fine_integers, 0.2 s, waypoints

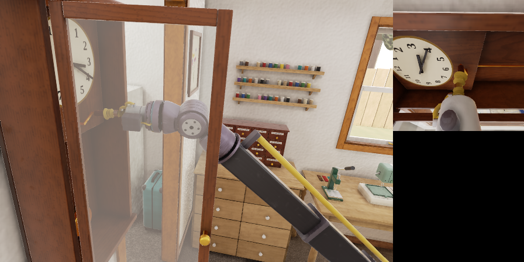R 534 877 1671, 61 80 0, 19 -15 -97, 40. Camera 15 995 1818, 77 -54 -34, -56 -83 6
53371,87675,167095,-15800,3241,-6996,4000

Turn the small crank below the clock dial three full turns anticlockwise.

51676,89612,168175,-15790,3244,-6985,4000
